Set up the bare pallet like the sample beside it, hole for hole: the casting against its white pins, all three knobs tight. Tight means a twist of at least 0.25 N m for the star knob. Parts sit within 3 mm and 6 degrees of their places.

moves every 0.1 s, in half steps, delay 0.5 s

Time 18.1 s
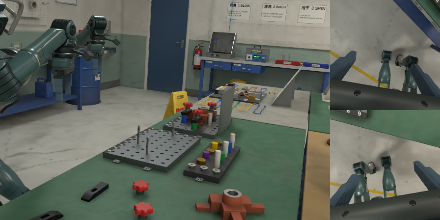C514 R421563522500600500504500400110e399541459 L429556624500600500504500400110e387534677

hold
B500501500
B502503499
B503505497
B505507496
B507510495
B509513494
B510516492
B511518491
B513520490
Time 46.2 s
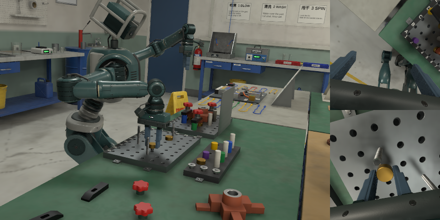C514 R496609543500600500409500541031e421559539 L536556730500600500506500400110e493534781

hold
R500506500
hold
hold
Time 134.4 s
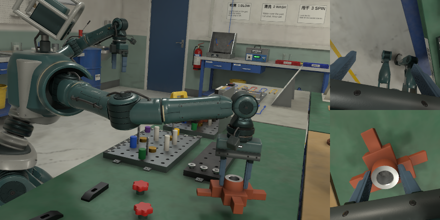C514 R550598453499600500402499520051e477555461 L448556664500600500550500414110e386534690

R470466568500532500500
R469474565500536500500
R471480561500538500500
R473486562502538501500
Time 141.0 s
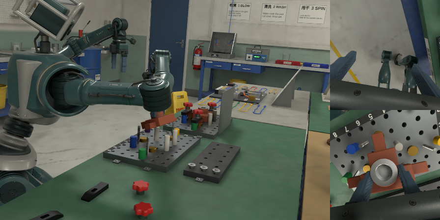C514 R499584562500600500556500583049e496549490 L448556664500600500550500414110e386534690

hold
R501496498502498505500
R501498498506494510500
R500498500507494512500
R500498500507494512500
R500498500507494512500
R500498500507494512500
R500498500507494512500
R503496499507496512500
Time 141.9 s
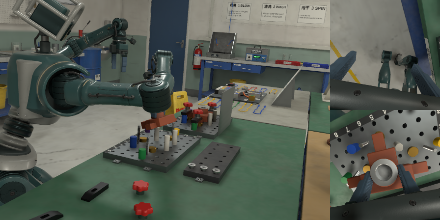C514 R499584562495600503554500584049e496551488 L448556664500600500550500414110e386534690

R501496498507496512500
R500498500507494512490
R501498498507494512500
R501502498507494512460
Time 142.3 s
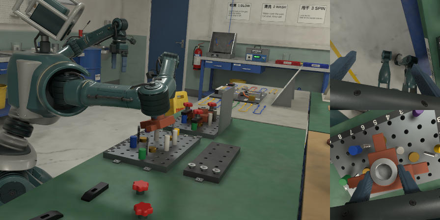C514 R499585562485599508550501587049e495552486 L448556664500600500550500414110e386534690

R498510499507494514462
R500508500507494512500
R500502500506496507500e497498496
hold
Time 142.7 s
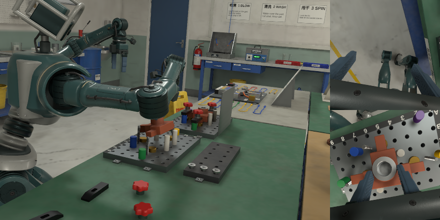C514 R500585562476596513547499588038e494554485 L448556664500600500550500414110e386534690

R500500500
hold
hold
hold
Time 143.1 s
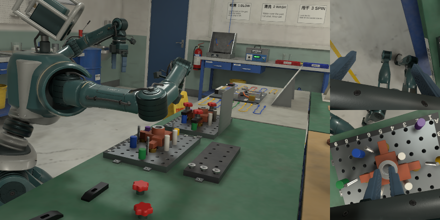C514 R500586562467593517543498590007e494555484 L448556664500600500550500414110e386534690

R500504500494504493540
R502506501489508486540
R501508503489508481540
R501508503489508481540
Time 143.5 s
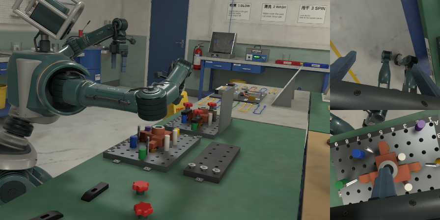C514 R500586562466592518543498590000e494555484 L448556664500600500550500414110e386534690

R501508503489508481540
R501506503489508481539
R499506502489508481500
R500508500491508482500
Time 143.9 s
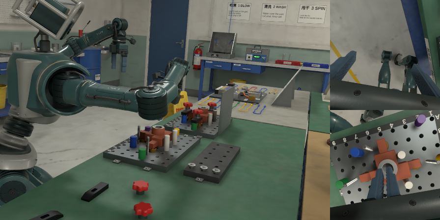C514 R500587562475596513547500589016e494554485 L448556664500600500550500414110e386534690

R500508500491508482500
R502508501490508484500
R499516502494506490500
R497528501497502496500
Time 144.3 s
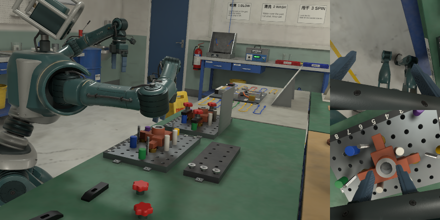C514 R500589562489599506552500585052e495552487 L448556664500600500550500414110e386534690

R498532499
R500532500
R500528500
R500524500
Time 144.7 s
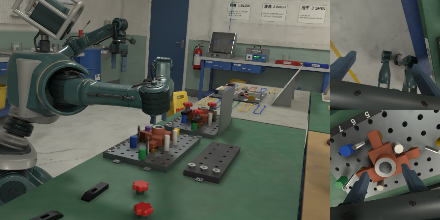C514 R500591563500600500557500582064e496552489 L448556664500600500550500414110e386534690

R500514500
hold
R500502500
hold
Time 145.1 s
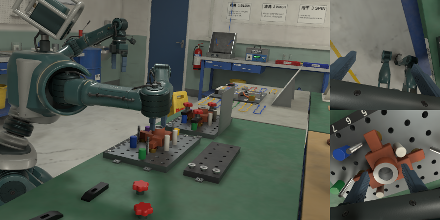C514 R500598563500600500557500582064e496555488 L448556664500600500550500414110e386534690

hold
hold
R500500500500500500492
R503500499500500500460
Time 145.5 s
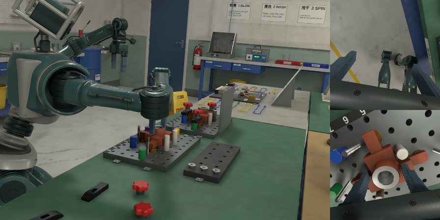C514 R500600563500600500557500582064e496555488 L448556664500600500550500414110e386534690

R503500499500500500460
R500500500500500500460
R500500500500500500490
R500500500500500500490
R500500500500500500490
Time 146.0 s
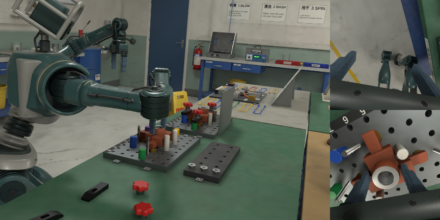C514 R500600563500600500556500583053e496555488 L448556664500600500550500414110e386534690

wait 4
R502500501500502500500
R503500499
R504500500
R506500501
R506500501
R506500501
hold
R504500500
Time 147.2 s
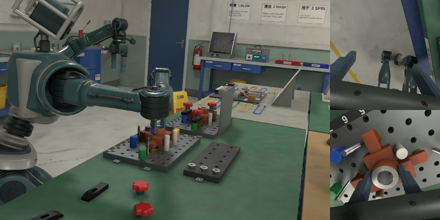C514 R500600563500600500557500582051e496555488 L448556664500600500550500414110e386534690

hold
hold
hold
R504500500
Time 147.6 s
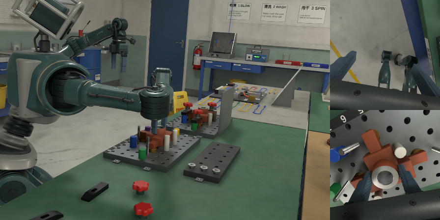C514 R501600563500600500557500582051e496555488 L448556664500600500550500414110e386534690

hold
hold
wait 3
R504500500500502500514
R504500500500502500513
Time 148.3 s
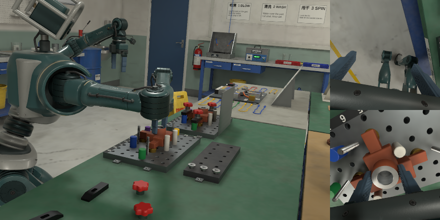C514 R501600563500600500557500582051e496556488 L448556664500600500550500414110e386534690

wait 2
R498494499
R500482500
R500470500
R500462500
R501466498
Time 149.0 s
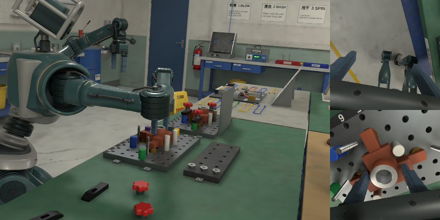C514 R502600563500600500558500582064e496556488 L448556664500600500550500414110e386534690

hold
R500496500
hold
hold
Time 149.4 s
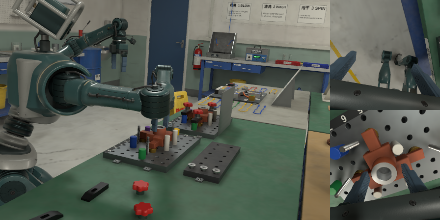C514 R502596563500600500558500582064e496554489 L448556664500600500550500414110e386534690

R505486480500500500480
R509472458500498500500
R513474435500494500500
R513484420500488500500
R514492409500486500500
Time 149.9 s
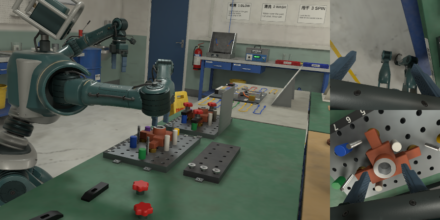C514 R502592563500600500558500582064e496553489 L448556664500600500550500414110e386534690

R512500404498484499500
R513504402498484499500
R513504402500484500500
R514504400500484500500
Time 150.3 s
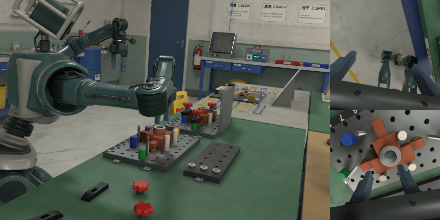C514 R504588552500600500555500583044e491552478 L448556664500600500550500414110e386534690

R514504400500484500500
R516502401497486501500
R518500402497486501500
R516502401500484500500e443506466
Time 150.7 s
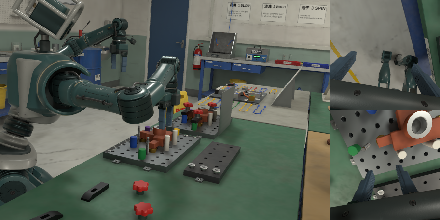C514 R507588531500600500545500589044e478553462 L448556664500600500550500414110e386534690

R512504400500484500500e444508469
R512504400500484500500e448506473
R511504401498484499500e455504479
R509506400498484499500e457504484
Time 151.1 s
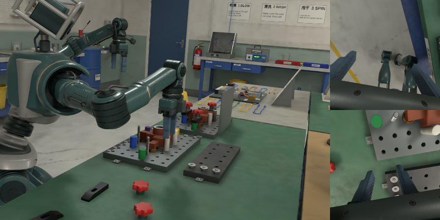C514 R510588510500600500535500594044e464553452 L448556664500600500550500414110e386534690

R507508401500486500500e460504486
R500508402500490500500e460502486
R494510404498490499500e461502488
R492514405498490499500e460492490
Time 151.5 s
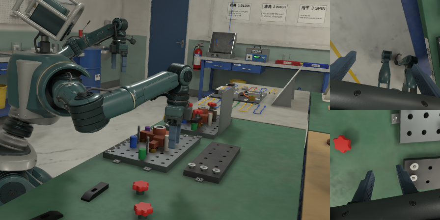C514 R513589488500600501523499597044e453555446 L448556664500600500550500414110e386534690

R490516404500492500500e461486493
R488516404500492500500
R488514404498492499500
R490514404498492499500
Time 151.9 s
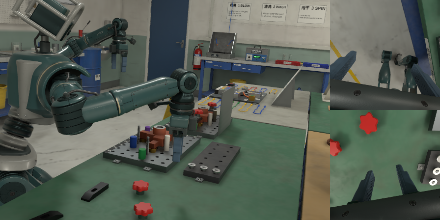C514 R513590467500600501514499599044e444555443 L448556664500600500550500414110e386534690

R492514401498492499500
R492516401498492499500
R489516402500492500500e506504501
R491516403500492500500e521506503
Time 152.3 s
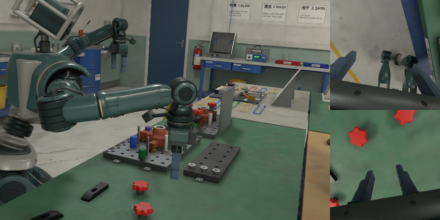C514 R511594446500600501507499600044e437553442 L448556664500600500550500414110e386534690

R494518406498492499500e527502504
R495520418498492499500e531502506
R495522431498492499500e535502506
R498534453
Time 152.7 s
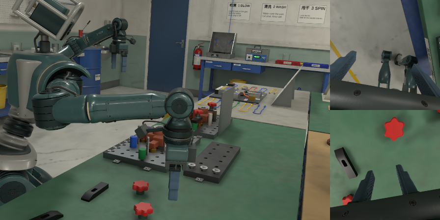C514 R509597425500600500501500600044e437553442 L448556664500600500550500414110e386534690

R501544474
R502548490
R502548496
R502540501500500500500
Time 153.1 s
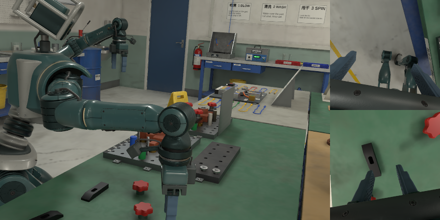C514 R507601406500600501495499600044e444553443 L448556664500600500550500414110e386534690

R501530503
R500516500
R500506500
hold
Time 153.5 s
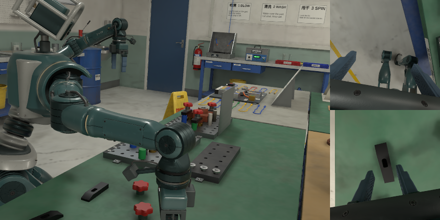C514 R507611400500600500494500600044e446555444 L448556664500600500550500414110e386534690

R502500501
hold
hold
R500504500500500500494
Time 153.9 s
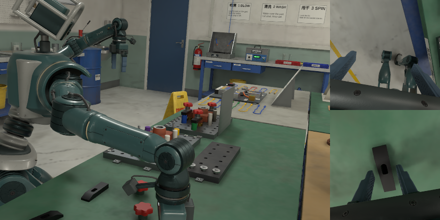C514 R507616400500600500494500600044e446556444 L448556664500600500550500414110e386534690

R501508503500500500489
R501510503
R502510501
hold
hold
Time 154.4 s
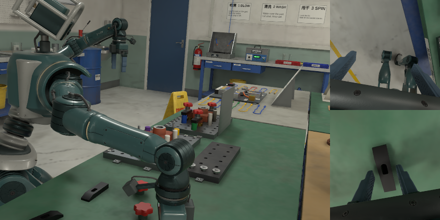C514 R507616400500600500494500600039e446556444 L448556664500600500550500414110e386534690

hold
R500500500500500500467
hold
hold
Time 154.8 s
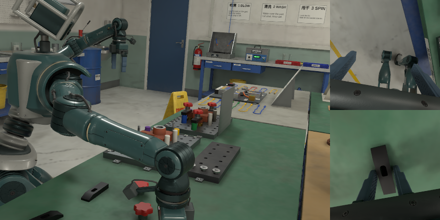C514 R507618401500600500494500600033e447556444 L448556664500600500550500414110e386534690

hold
hold
hold
R500488500
R499474502
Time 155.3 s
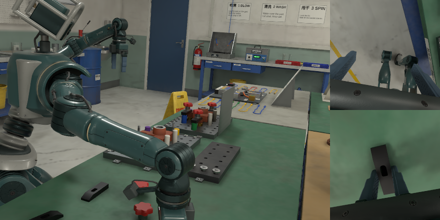C514 R507618401500600500494500600026e447556444 L448556664500600500550500414110e386534690

R498456504
R501444512500498500500
R505446536500492500500e481496493
R508454562500488500500
R510466582500484500500
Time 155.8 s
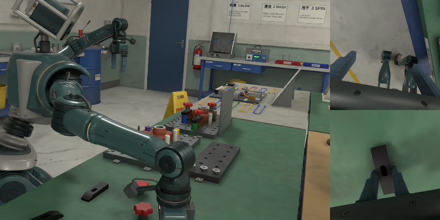C514 R507616401500600500494500600026e446555444 L448556664500600500550500414110e386534690

R509476593500482500500
R508482599502482501500
R508482601502482501500e486504498
R508480599502482501500
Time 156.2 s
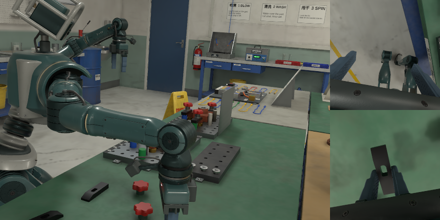C514 R508605408500600500489500599026e442554443 L448556664500600500550500414110e386534690

R510478600502482501500
R511478603502482501500
R511478603502482501500
R508480599502482501500e522506504
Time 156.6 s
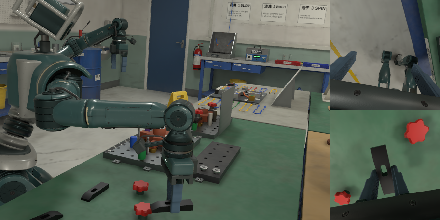C514 R510601429500600499476501597026e437553442 L448556664500600500550500414110e386534690

R509482597500482500500
R511482598500482500500
R513484599502482501500
R513486599502482501500
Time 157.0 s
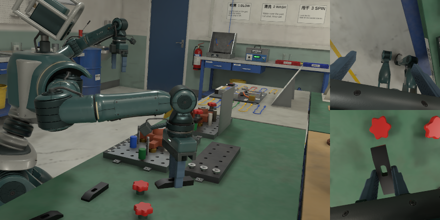C514 R512596450500600500463500593026e439553442 L448556664500600500550500414110e386534690

R516488598500480500500
R519492600500480500500
R524496600503480499500
R524500598503480499500
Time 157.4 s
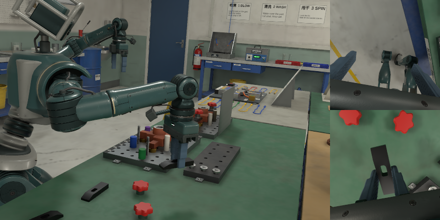C514 R515592471500600500451500587026e447553444 L448556664500600500550500414110e386534690

R523500597500482500500
R523500597500482500500
R523500597500480500500e566500551
R523498597500480500500e564494557 Le500496500
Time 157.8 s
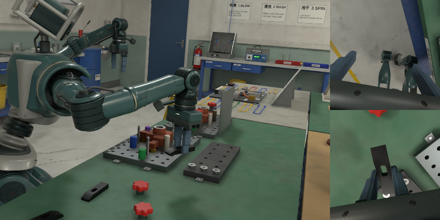C514 R519591493500600500439500579026e460554450 L448556664500600500550500414110e386534690

R523498597500482500500
R522496599501482498500
R519496600501480498500
R520498598500480500500
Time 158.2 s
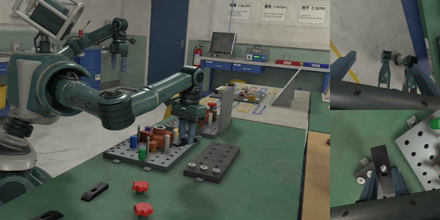C514 R524591514499600500428500569026e476555460 L448556664500600500550500414110e386534690

R523502597502480501500
R518502597503480499500
R512498596501482498500
R500496598501486498500
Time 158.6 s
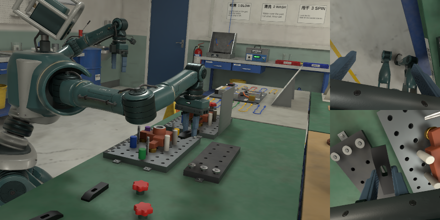C514 R529591535500600500419500558026e489554475 L448556664500600500550500414110e386534690

R487496598500490500500
R470496592500494500500
R458496584
R455498576
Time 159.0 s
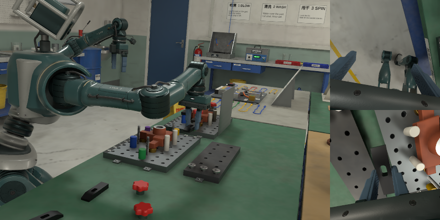C514 R533591556499600500411499546026e498554493 L448556664500600500550500414110e386534690

R457500568
R464502554e502494538
R470506541
R481512526
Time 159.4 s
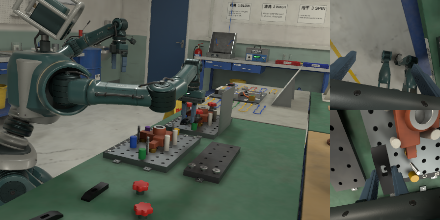C514 R527591576499600500409499541026e502553508 L448556664500600500550500414110e386534690

R490518513
R496522503
R500520500
R500514500
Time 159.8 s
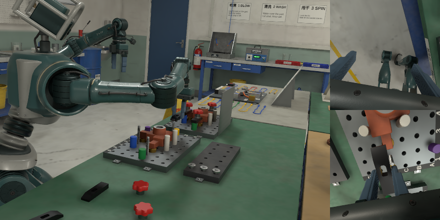C514 R519592588499600500409499541026e502553517 L448556664500600500550500414110e386534690

hold
R500500500
hold
hold
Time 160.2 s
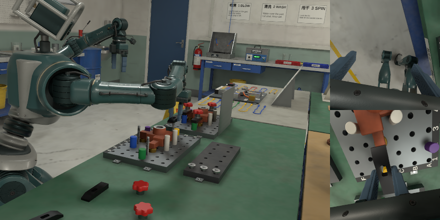C514 R518596590499600500409499541026e502555518 L448556664500600500550500414110e386534690

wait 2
R498500499
R500504500
R500506500
R500508500
R500508500
R500506500
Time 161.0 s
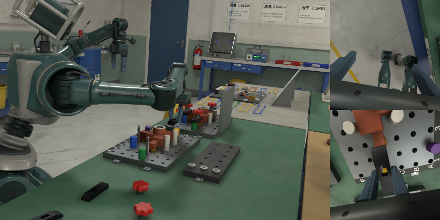C514 R518597590499600500409499541026e502556518 L448556664500600500550500414110e386534690

hold
R500500500
hold
hold
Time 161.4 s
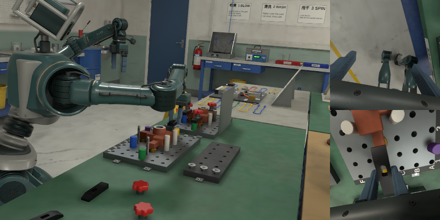C514 R518599590499600500409499541026e502556518 L448556664500600500550500414110e386534690

R500508500
R499516502
R499520502
R499518502
R500518500
R500516500
